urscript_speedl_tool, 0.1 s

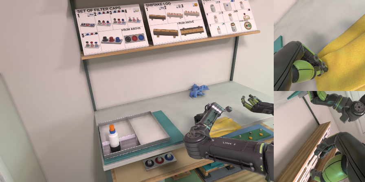R 594 500 896, -25 -37 90, -97 11 -22, 31, tips 15 24 124, 24 70 125, 6 70 125, -10 41 66, -21 39 60. L 350 683 884, -1 100 1, 22 1 -98, 0, tips 15 -50 124, 25 -48 125, 5 -48 124, -10 -43 56, -22 -42 51. Base. Camera 699, -4 41 91, 100 9 0

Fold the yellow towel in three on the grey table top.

speedl(in_tool([0.093, -0.060, -0.021, 0.54, 0.96, 1.40]), a=5) # right
rq_move(172) # right
set_thumb([0.000, 0.000, 0.000]) # right
set_index([0.000, 0.000, 0.000]) # right
set_middle([0.000, 0.000, 0.000]) # right
set_ring([0.000, 0.000, 0.000]) # right
set_little([0.000, 0.000, 0.000]) # right
speedl(in_tool([0.000, 0.000, 0.000, 0.00, 0.00, 0.00]), a=5) # left
rq_move(255) # left
set_thumb([0.000, 0.000, 0.000]) # left
set_index([0.000, 0.000, 0.000]) # left
set_middle([0.000, 0.000, 0.000]) # left
set_ring([0.000, 0.000, 0.000]) # left
set_little([0.000, 0.000, 0.000]) # left
set_base([0.000, 0.000, 0.00])
